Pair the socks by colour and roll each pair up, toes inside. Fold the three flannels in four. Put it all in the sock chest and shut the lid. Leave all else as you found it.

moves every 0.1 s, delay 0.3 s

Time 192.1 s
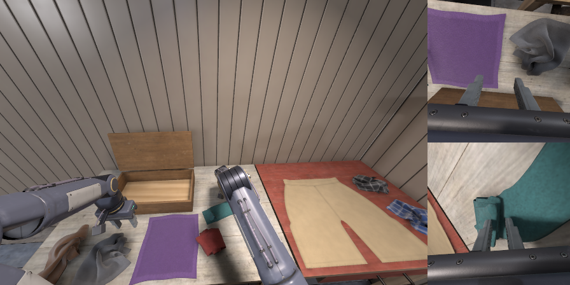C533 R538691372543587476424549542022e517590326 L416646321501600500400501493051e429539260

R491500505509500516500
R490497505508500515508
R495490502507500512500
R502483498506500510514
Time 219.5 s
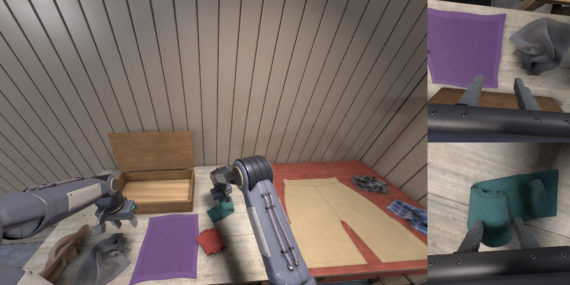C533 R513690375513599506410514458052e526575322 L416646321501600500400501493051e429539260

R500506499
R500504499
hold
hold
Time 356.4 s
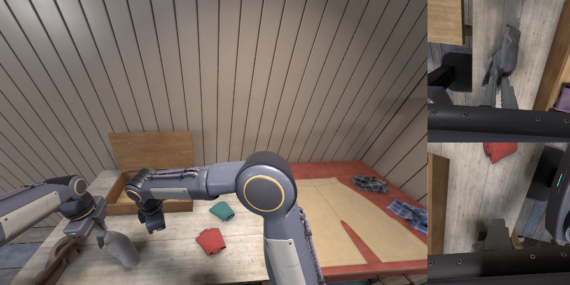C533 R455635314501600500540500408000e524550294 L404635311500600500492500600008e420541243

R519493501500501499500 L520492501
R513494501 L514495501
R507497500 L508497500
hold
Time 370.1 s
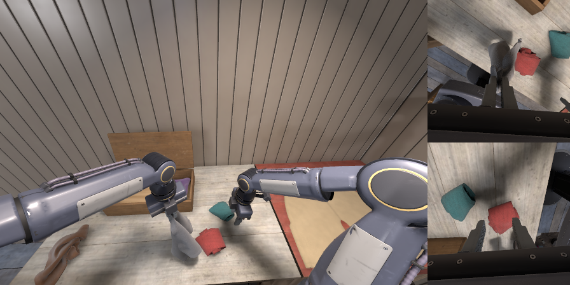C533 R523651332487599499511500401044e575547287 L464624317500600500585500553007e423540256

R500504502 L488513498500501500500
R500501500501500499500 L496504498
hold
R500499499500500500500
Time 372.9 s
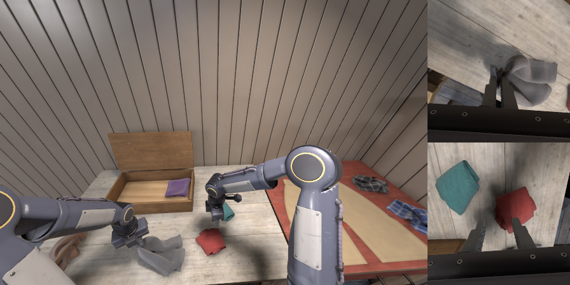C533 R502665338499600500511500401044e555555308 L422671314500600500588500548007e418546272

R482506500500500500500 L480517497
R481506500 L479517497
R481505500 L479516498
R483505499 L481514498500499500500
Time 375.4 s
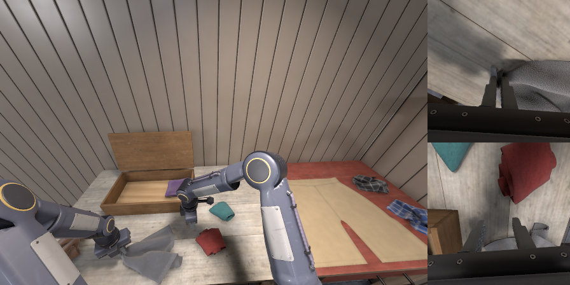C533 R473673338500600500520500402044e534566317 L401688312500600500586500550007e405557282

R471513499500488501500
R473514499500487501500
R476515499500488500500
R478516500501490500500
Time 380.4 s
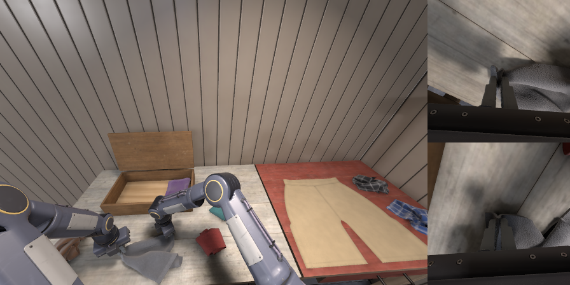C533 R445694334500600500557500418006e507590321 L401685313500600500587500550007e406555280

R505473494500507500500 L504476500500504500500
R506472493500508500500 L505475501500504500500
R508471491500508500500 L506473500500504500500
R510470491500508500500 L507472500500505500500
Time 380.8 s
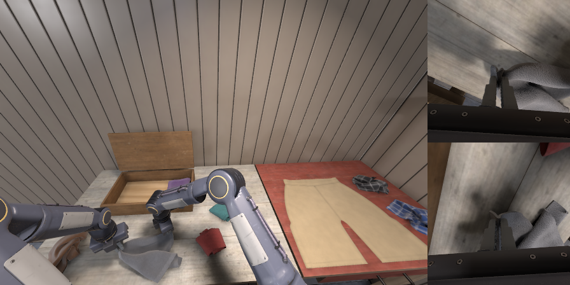C533 R446683333501600499551499414006e510583319 L402676313500600500589500546007e408551273

R511470490500508500500 L507472500500505500500
R512469489500508500500 L508471501500504500500
R513469489500508500500 L509470502500504500500
R514470490500508500500 L510471501500504500500
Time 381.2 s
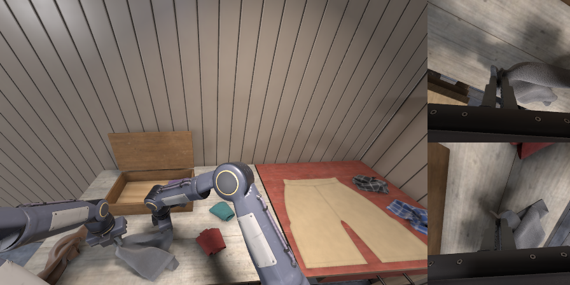C533 R449671330501600499541499409006e514574316 L404665313500600500591500541007e411546264

R514471490500508500500 L510472500500504500500
R514471490500508500500 L510473500500504500500
R514472490500507499500 L511473500500503500500
R515473491500506499500 L512473499500503500500
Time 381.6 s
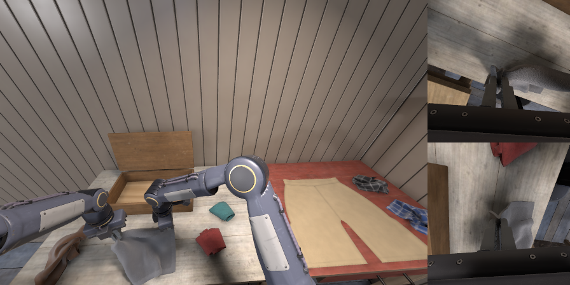C533 R455659326500600500530499405006e521564311 L408653314500600500593500535007e415543256

R516473491500506500500 L513472499
R517473491500507500500 L515473499500502500500
R517474492500506500500 L516474499500502500500
R516476492500506500500 L515476498499502500500
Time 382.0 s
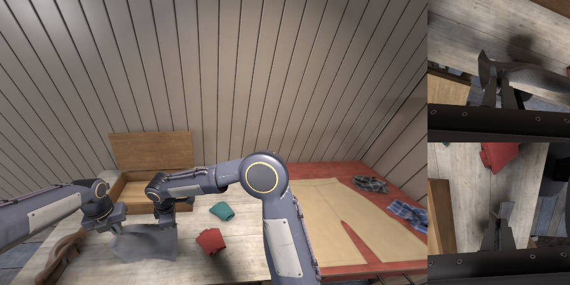C533 R460647322501600500520500402006e528556305 L412641314500600500595500531007e418541249

R515479493500505500500 L513479498499502500500
R512484494500504500500 L511484499
R508490496 L508489499
R505494498499501500500 L504494499
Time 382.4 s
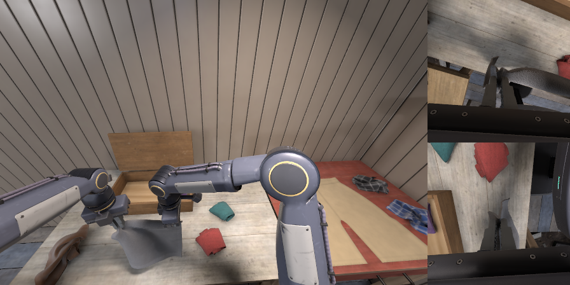C533 R467637319500600500511500401006e536550300 L418631314500600499596500529007e420540243

hold
L501499499
hold
hold
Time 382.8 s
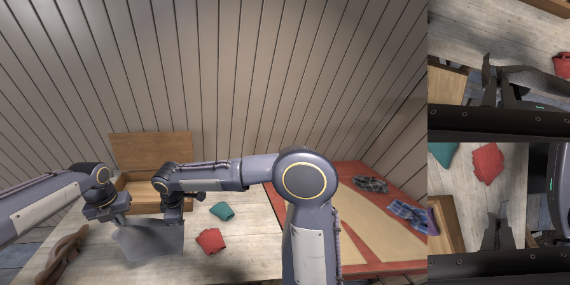C533 R470633318500600499508499400006e540548297 L420627314500600499596500528007e421540241

hold
hold
hold
hold
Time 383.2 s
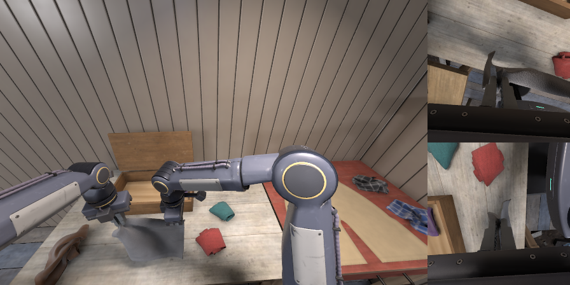C533 R470633318500600499508499400006e540548297 L420627314500600499596500528007e421540241

hold
hold
hold
hold
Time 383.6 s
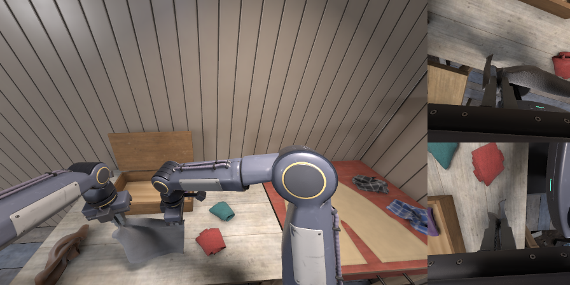C533 R470633318500600499508499400006e540548297 L420627314500600499596500528007e421540241

hold
hold
hold
hold
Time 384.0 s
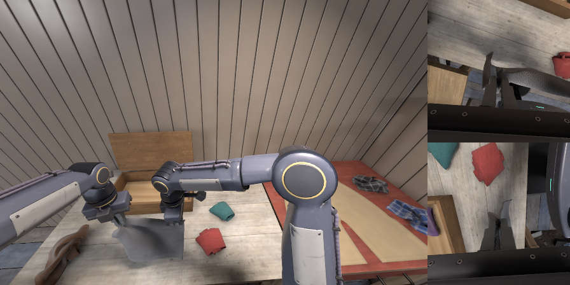C533 R469633318500600499508499400006e540548297 L420627314500600499596500528007e421540241

hold
hold
hold
hold
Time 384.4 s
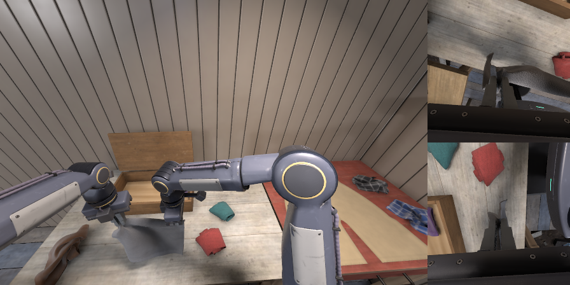C533 R470633318500600499508499400006e540548297 L420627314500600499596500528007e421540241

hold
hold
hold
hold
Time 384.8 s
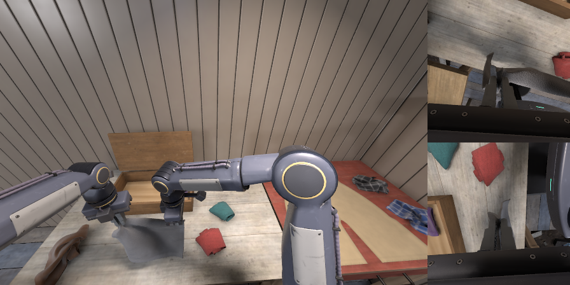C533 R470633318500600499508499400006e540548297 L420627314500600499596500528007e421540241

hold
hold
hold
hold
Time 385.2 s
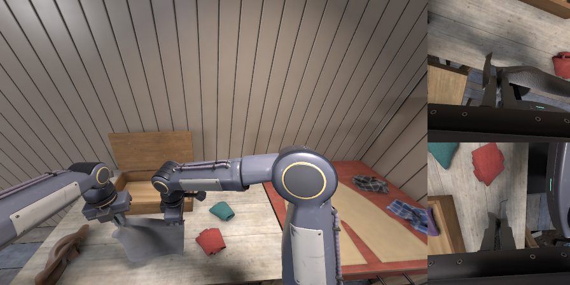C533 R470633318500600499508499400006e540548297 L420627314500600499596500528007e421540241

hold
hold
hold
hold
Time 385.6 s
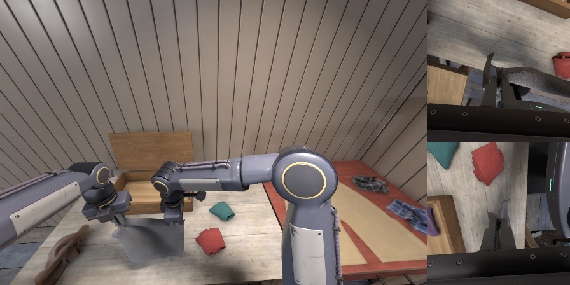C533 R470633318500600499508499400006e540548297 L420627314500600499596500528007e421540241

hold
hold
hold
hold
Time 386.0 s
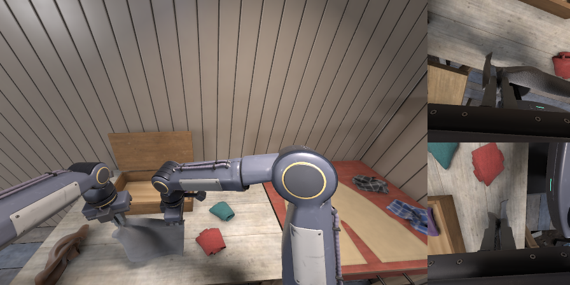C533 R470633318500600499508499400006e540548297 L420627314500600499596500528007e421540241

hold
hold
hold
hold
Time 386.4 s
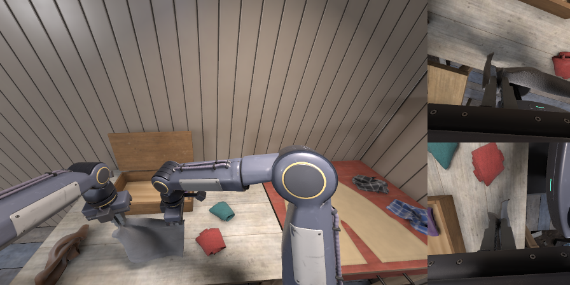C533 R470633318500600499508499400006e540548297 L420627314500600499596500528007e421540241

R500500500 L501499500
R498500505 L498500505
R495500511501500500500 L494501511501498500500
R492501519 L490502519501496501500
R489502524 L487503524501495501500
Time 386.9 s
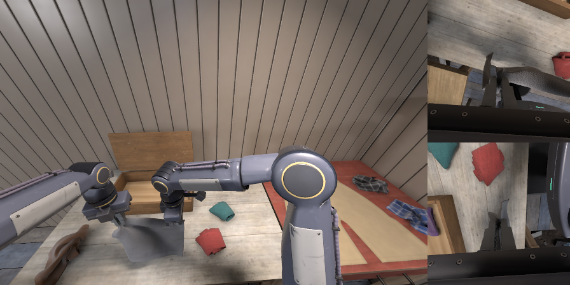C533 R469633318500600499508499400006e540548297 L420627314500600499596500528007e421540241

R489504526 L486504526500495500500
R489504525501501500500 L487504525500495500500
R490505524 L489505523501495501500
R491505523 L490506523501495501500
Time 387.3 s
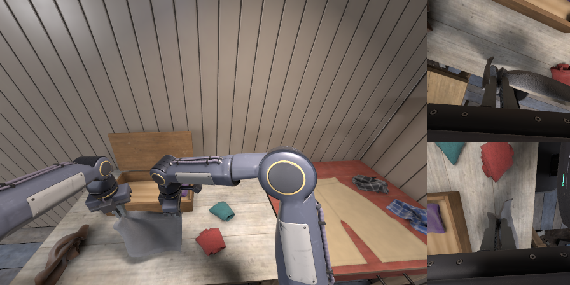C533 R465634327501600499508499400006e536551301 L415628323500600500594500534007e419541249

R492506523 L491507524
R492507524 L492507524
R493509522 L492508522
R495511518 L494510518
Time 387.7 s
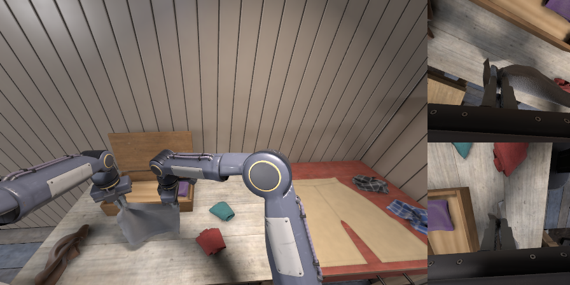C533 R460636337501600500507500400006e530556306 L410631334500600500591500540007e416543259

R498513510 L497512510
R500514502 L500514502
R503517495 L502516494
R505518490e504503504 L504518490
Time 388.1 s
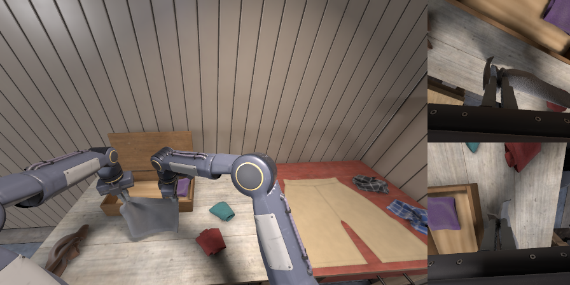C533 R457641346501600500507500400006e525562310 L407636342500600500592500540007e414546269

R506517488 L505517488
R507515486 L506515486
R507513484 L507512484
R508513481 L507512481
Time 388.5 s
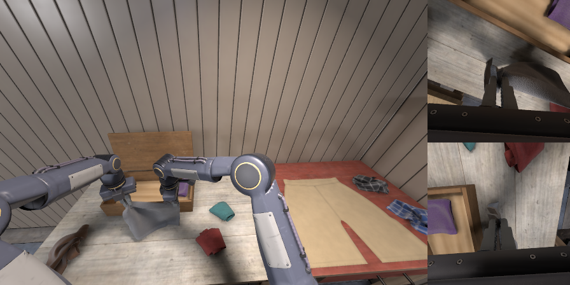C533 R458648344501600500507500400006e525564312 L408643340500600500591500540007e413547271

R508512480 L507512480
R508511479 L508512479
R508511479 L507511479
R508512478 L507511479
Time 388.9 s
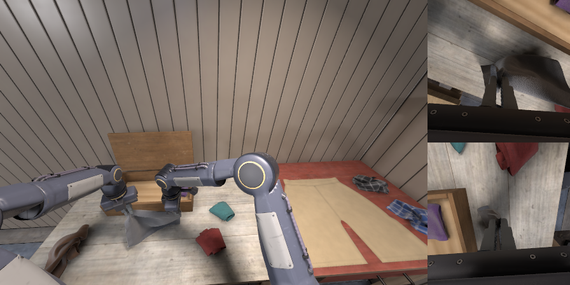C533 R461654337500600500507500400006e527562312 L411649333500600500591500540007e413547268

R508512480 L507511480
R508512480 L507512480
R507512481 L506512481
R507512481 L506512481
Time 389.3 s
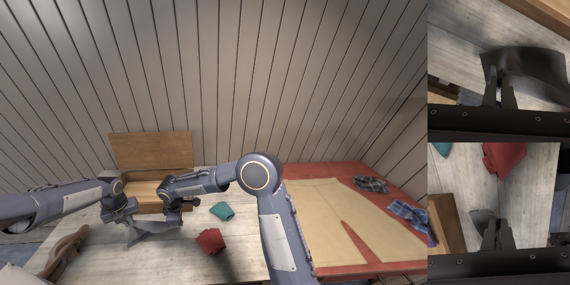C533 R463659329500600501507500400006e528560310 L413654325500600501592500540007e414545265

R507512480 L507512480
R507511481 L507511481
R507512481 L506511480
R507512481 L506511481
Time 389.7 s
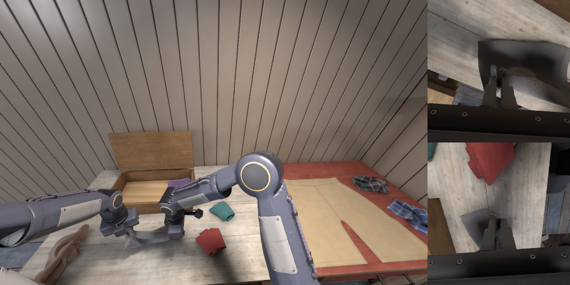C533 R466665321500600500507500400006e527559308 L416660317500600500592500540007e414545263

R507511480 L506510481
R507510481 L506509482
R506508484 L505508483
R505507486 L504507486
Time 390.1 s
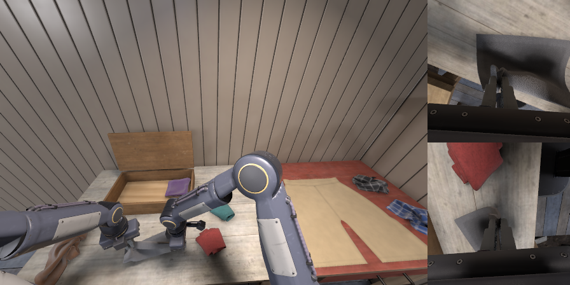C533 R468670313500600500507500400006e525558306 L418665310500600501591500540007e414544261

R504505489 L503505489
R503504492 L503504492
R502501496
R502500498
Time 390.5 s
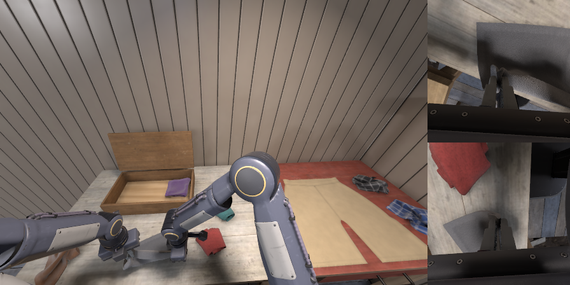C533 R470674307500600500507500400006e523557305 L420669303500600501591500540007e414544261

hold
hold
R499499503500498500500 L499499501
R497500508500497500500 L497500503
R494501514500495500500 L495501505500499500500
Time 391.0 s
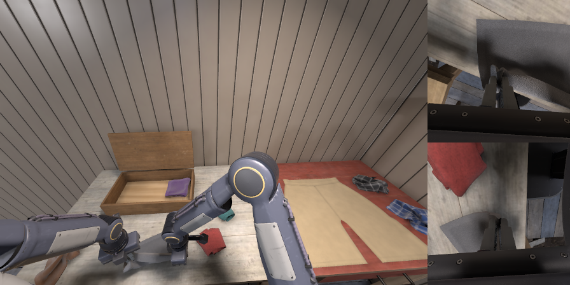C533 R471674306500600500507500400006e523557304 L420669302500600500592500540007e414544261

R493502518500492500500 L493503507
R492503519500491501500 L493505509
R492504519500492501500 L493506510
R493506519500493500500 L493509510
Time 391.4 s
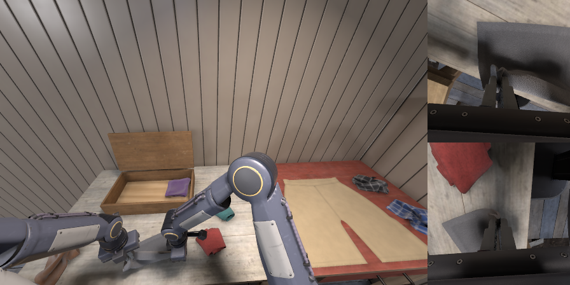C533 R469675309500600500512500401006e522559306 L419670304500600500591500541007e414545262

R493509518500493500500 L493513511500499500500
R493512517500493500500 L494516511
R493513516501494500500 L494517512
R494514514501494500500 L494517511
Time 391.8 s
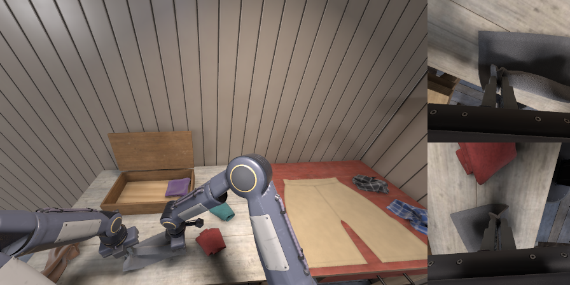C533 R465677317500600500523500403006e522564311 L416673308500600500591500541007e412547267

R494514513500494500500 L495517510
R495513513500496501500 L495516510
R495513513500497501500 L495515510e498512520
R495513512501497500500 L495514509
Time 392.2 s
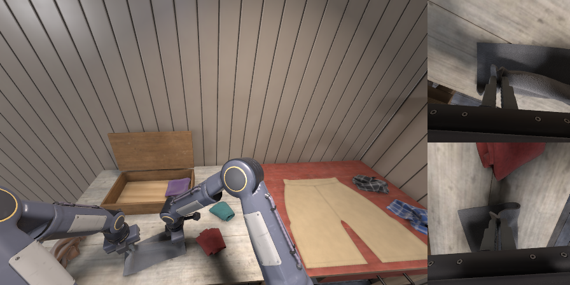C533 R462682324500600500533500405006e519571316 L413681313500600500591500542007e408552277

R496512510501497500500 L496513508
R497512507 L497514506
R498512505500498500500 L498513505
R499510504 L499511502
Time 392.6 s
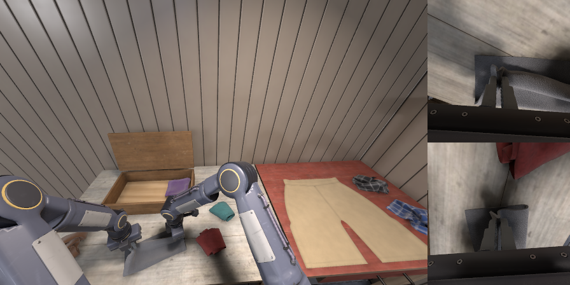C533 R459689330500600500538500407006e517577319 L411687317500600500591500542007e407557285

R500509502 L499509501
R500506501 L500507500
R501504500 L501504500
L501502500
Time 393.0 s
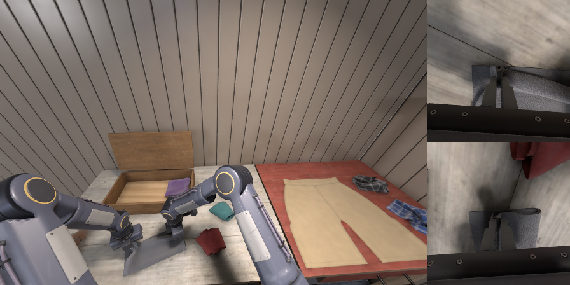C533 R458694333500600500541500409006e515582321 L409693320500600500591500542007e406562290

hold
hold
hold
R500498500 L500498500
